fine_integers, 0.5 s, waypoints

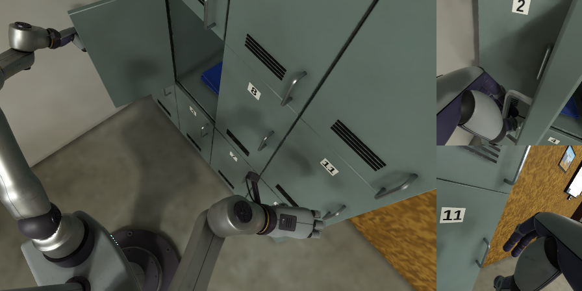R 607 -212 1154, 40 -4 -92, 62 -73 30, 42, tips 17 22 137, 25 81 138, 5 81 138, -15 82 134. L 450 656 996, 45 -51 -74, -74 -67 1, 1, tips 14 -44 135, 23 -59 137, 6 -65 139, -13 -62 133. Camera 325 -173 1931, 27 27 -92, 81 -58 6
60713,-21226,115437,27042,10616,5424,4230,1662,2207,13677,2514,8070,13784,550,8103,13751,-1452,8163,13406,45028,65565,99582,24471,-10827,9493,120,1426,-4394,13522,2307,-5857,13699,550,-6472,13867,-1280,-6247,13343

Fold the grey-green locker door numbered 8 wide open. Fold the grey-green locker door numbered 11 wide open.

62374,-21927,115735,25446,12864,5008,4269,1672,2150,13670,2531,8008,13761,550,8021,13746,-1487,8145,13406,44658,66992,101040,24510,-10791,9550,2076,1595,-3336,13647,2422,-6915,13767,550,-7092,13796,-1381,-7050,13345
